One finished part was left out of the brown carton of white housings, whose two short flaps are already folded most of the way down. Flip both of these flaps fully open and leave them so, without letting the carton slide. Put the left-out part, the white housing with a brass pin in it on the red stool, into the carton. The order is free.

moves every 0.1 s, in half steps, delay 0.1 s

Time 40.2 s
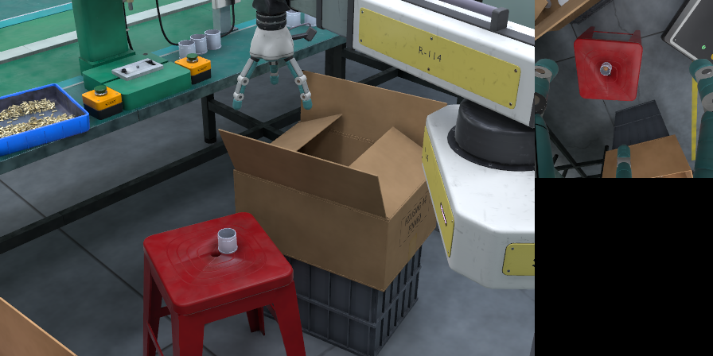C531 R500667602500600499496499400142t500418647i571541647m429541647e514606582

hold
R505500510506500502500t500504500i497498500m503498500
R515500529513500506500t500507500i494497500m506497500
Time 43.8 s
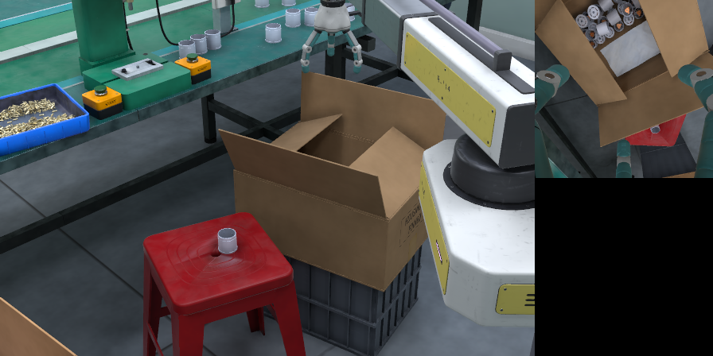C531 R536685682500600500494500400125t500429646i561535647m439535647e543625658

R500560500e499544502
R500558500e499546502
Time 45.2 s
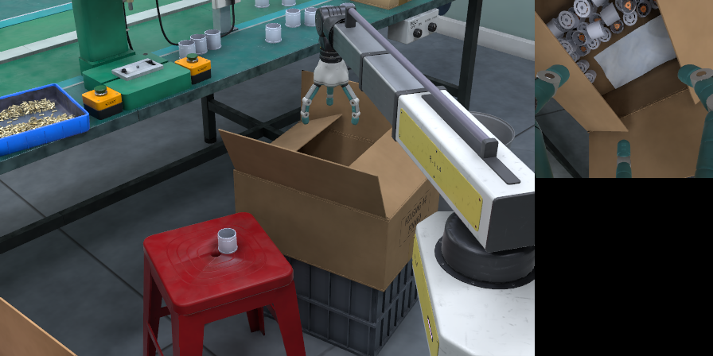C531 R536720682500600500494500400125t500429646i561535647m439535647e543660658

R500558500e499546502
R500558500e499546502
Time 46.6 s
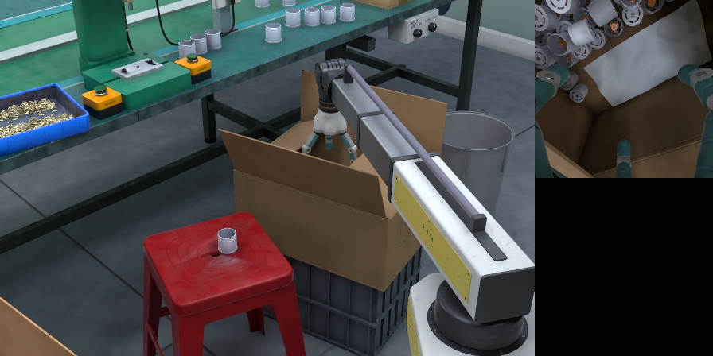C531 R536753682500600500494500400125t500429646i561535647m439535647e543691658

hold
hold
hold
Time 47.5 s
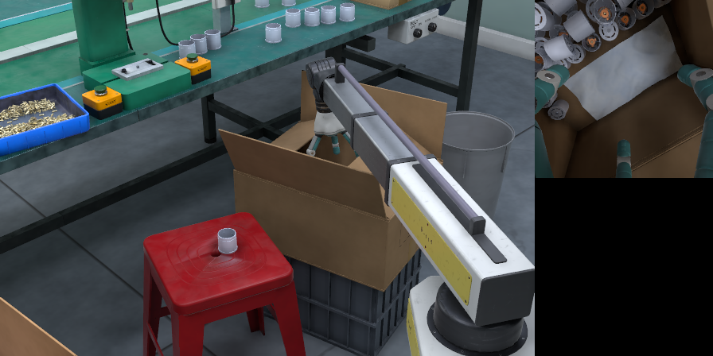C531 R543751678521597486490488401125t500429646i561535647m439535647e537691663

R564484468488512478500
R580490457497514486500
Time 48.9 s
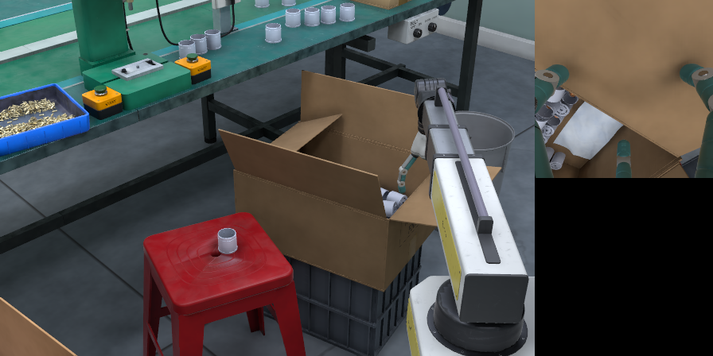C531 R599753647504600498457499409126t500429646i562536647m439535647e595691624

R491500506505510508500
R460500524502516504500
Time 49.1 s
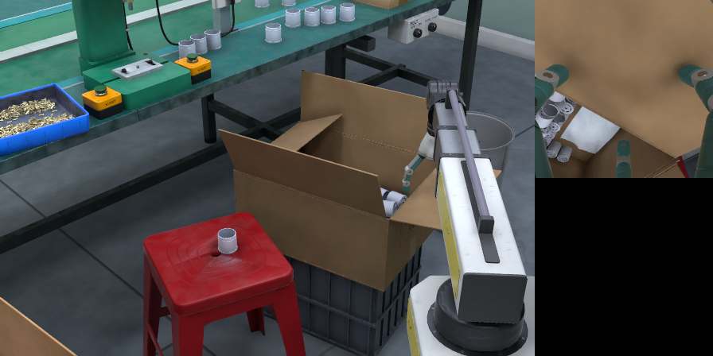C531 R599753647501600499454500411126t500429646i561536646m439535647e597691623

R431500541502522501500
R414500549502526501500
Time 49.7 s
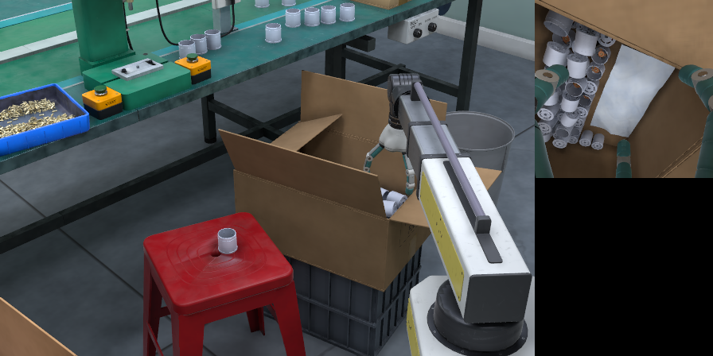C531 R572753662498600501432499427126t500429646i561536646m439535647e575691637

R402500544505522508500
R402498544507520512500
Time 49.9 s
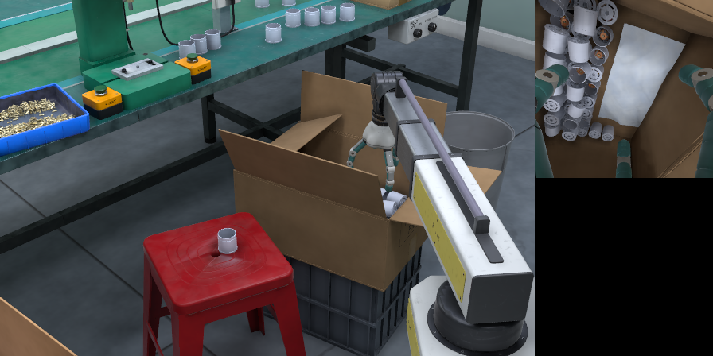C531 R561753667495600503426499432126t500429646i561536646m439535647e567691641

R402496541507518514500
R402494541508518517500
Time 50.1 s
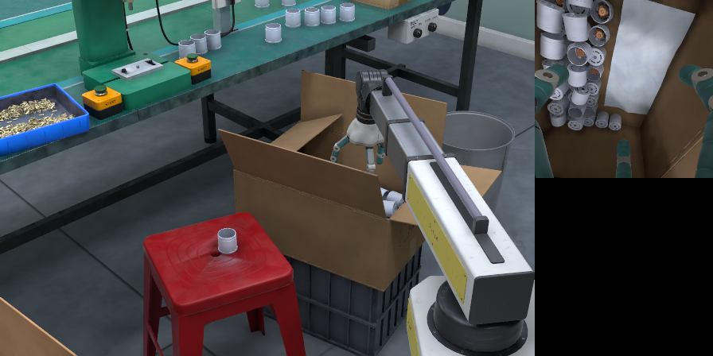C531 R551752672491599506422497438126t500429646i561536646m439535647e561691644

R407492540510518521500
R414488537513518525500
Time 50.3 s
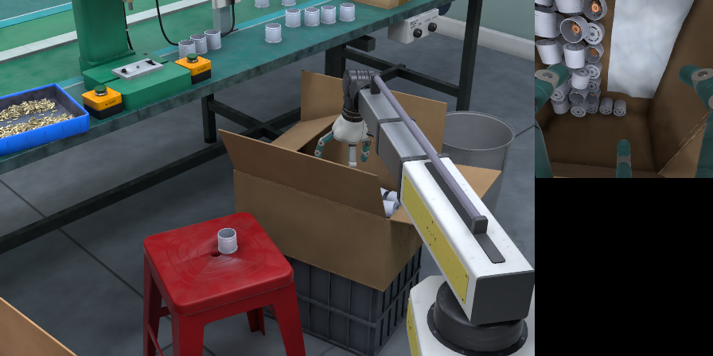C531 R541752676485598510418493443126t500429646i561536646m439535647e555691646

R422484533515516529500
R427480531515514531500
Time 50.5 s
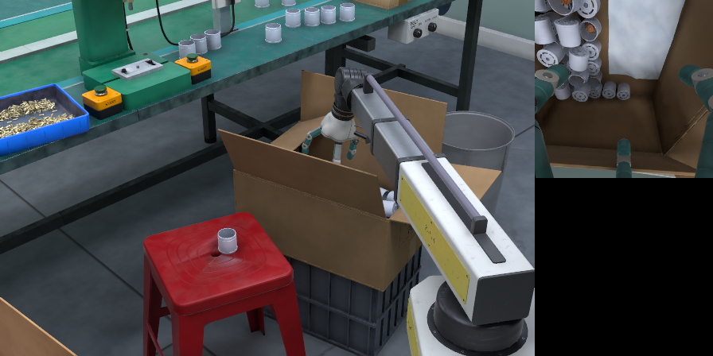C531 R532750680476596516416488448125t500429646i561536646m440535647e552691646

R424478536515510529500
R415478543513508525500
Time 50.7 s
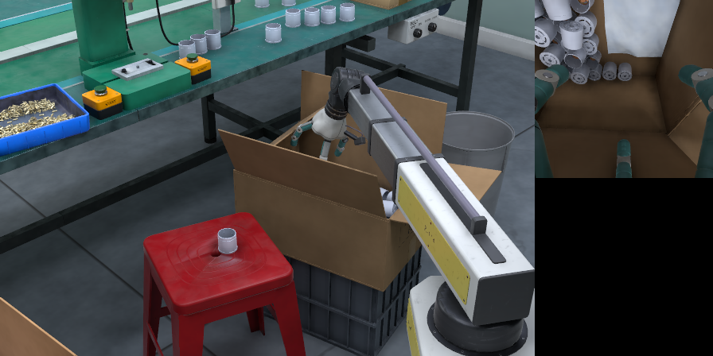C531 R524748683467592522415481450125t500429646i561536646m439535647e550691646

R409480548510506518500
R409484553507504514500
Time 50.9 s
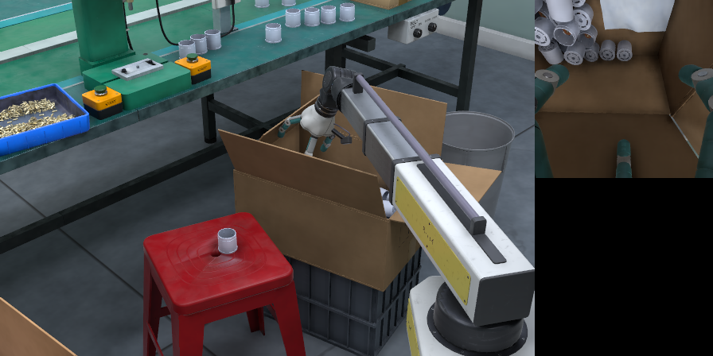C531 R514746689461588527416477452125t500429646i561536646m439535647e544691649

R407490554
R411498557499502502500m499501499
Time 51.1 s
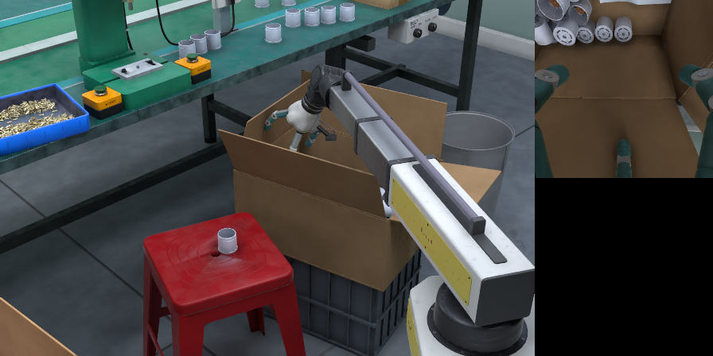C531 R504745694458586528416475452125t500429646i561536646m439535647e537691654

R414508556494500494500
R422514554492500487500
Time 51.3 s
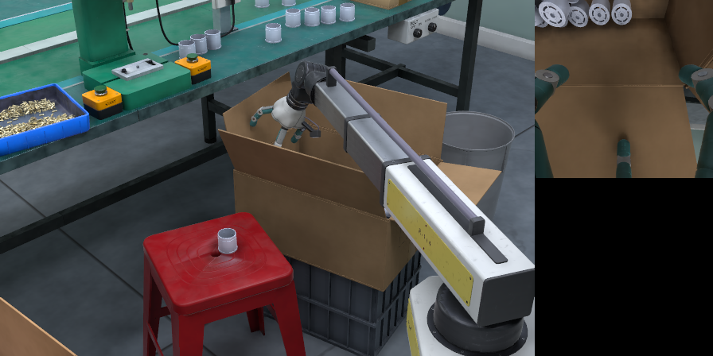C531 R495745700460588527415475453125t500429646i561536646m439535646e528691661

R439514542491500485500m498501500
R465510525493500488500
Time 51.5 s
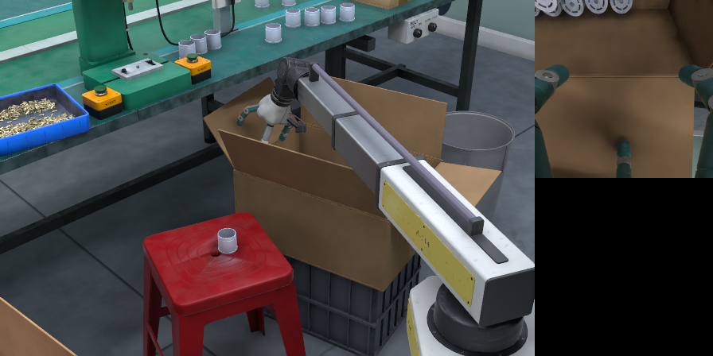C531 R488747705465591524414479453126t500429646i561536646m438536646e518691668

R496504500499502494500m500500501
R525498480507504500500
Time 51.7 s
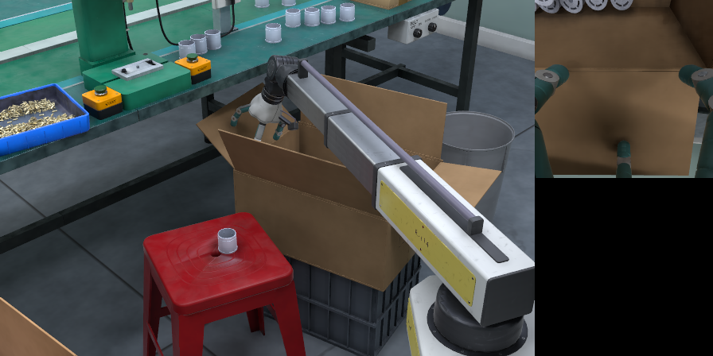C531 R487748706467592523413480454127t500429646i561536646m437536646e516691669

R551490459515506503500
R568484446518508505500
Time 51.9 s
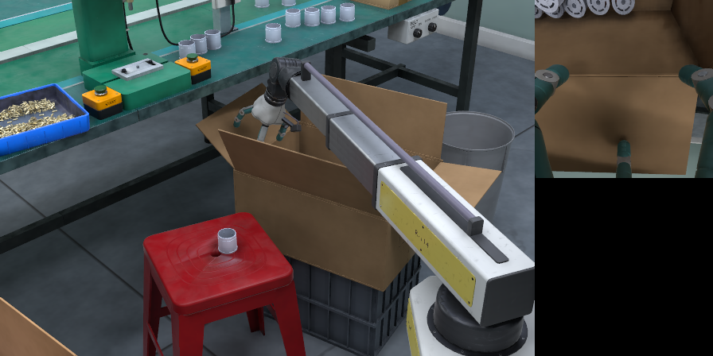C531 R491747702467590528413482455126t500429646i561536646m438536647e521691662

R574480441520510506500
R569480445520510506500
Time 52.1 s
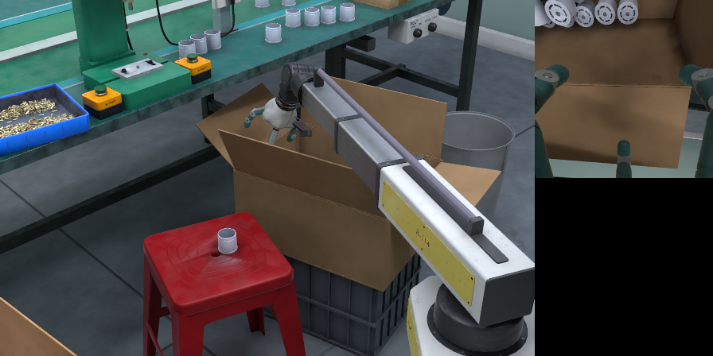C531 R499745696466587536411483457126t500429646i561536646m438536647e529691651

R553484458517506504500
R535490472511504502500
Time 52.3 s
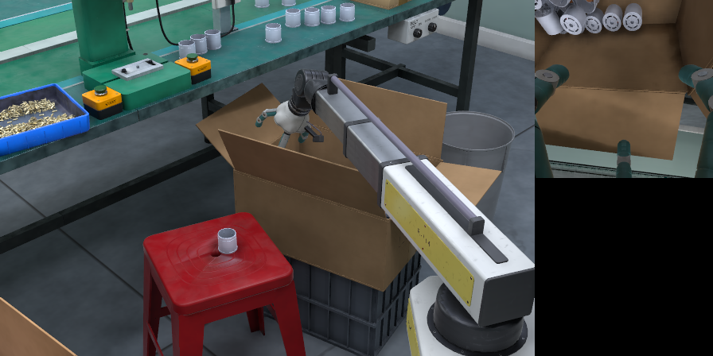C531 R506743691465584542411484458126t500429646i561536646m438536647e535691642

R515496488
R505498496
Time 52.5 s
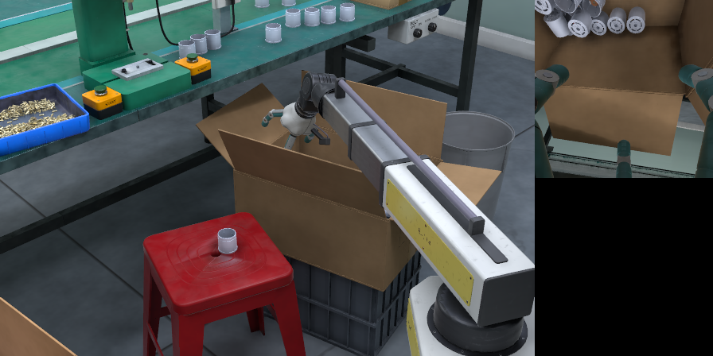C531 R508742690465583544410485459126t500429646i561536646m438536647e536691639

hold
hold
R500496500
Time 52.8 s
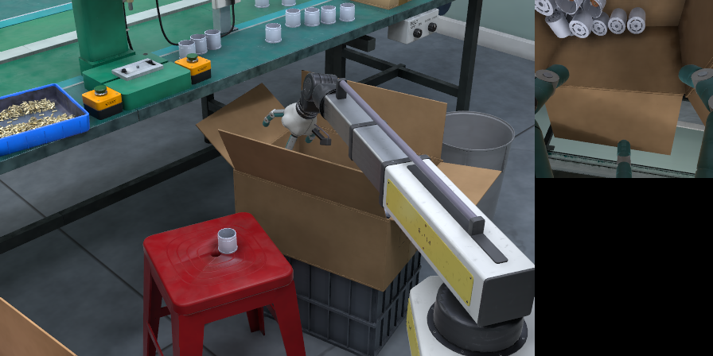C531 R508742690465583544410485459126t500429646i561536646m438536647e537691640

R500486500e500486500
R500474500e500474500
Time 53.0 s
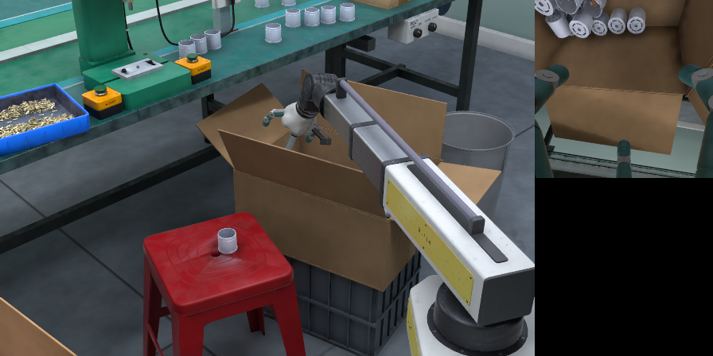C531 R508741690466583544410485459126t500429646i561536646m438536647e537690640

R500460500e501464498
R500448500e503456495
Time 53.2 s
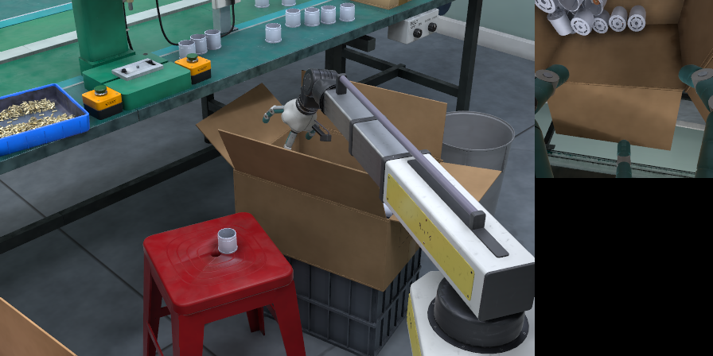C531 R508737690465583544410485459126t500429646i561536646m438536647e537686640

R500440500e504454493
R500442500e503454495
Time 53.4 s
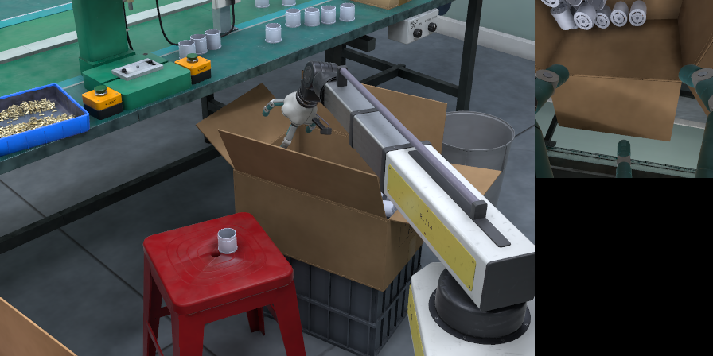C531 R508732690465582545410484458126t500429646i561536646m438536647e537681639

R500444500e502454497
R500444500e502456497
